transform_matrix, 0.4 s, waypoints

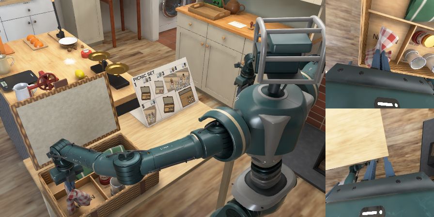R 364 -318 233, 9 1 -100, 1 -100 -1, 24. L 410 641 156, 1 1 -100, 3 -100 -1, 2. Base. Camera -393 827 1102, 63 -50 -60, -62 -78 1
right matrix: 0.996 0.008 0.093 0.364 0.007 -1.000 0.008 -0.318 0.093 -0.007 -0.996 0.233; gripper: 0.024
left matrix: 1.000 0.028 0.012 0.410 0.028 -1.000 0.006 0.641 0.012 -0.006 -1.000 0.156; gripper: 0.002
base: 0.000 0.000 0.000

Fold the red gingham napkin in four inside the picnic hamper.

left matrix: 1.000 0.028 0.013 0.410 0.028 -1.000 0.006 0.641 0.013 -0.006 -1.000 0.155; gripper: 0.000
